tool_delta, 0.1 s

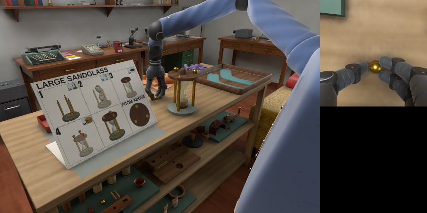R -28 471 1103, 0 100 0, 75 0 67, 19, tips 0 -22 176, 15 19 178, -15 20 178. Base. Camera 493, 0 44 90, 100 1 0

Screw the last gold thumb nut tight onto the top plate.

R500501501500500500481t500504500i500495500m500497500 B500500500
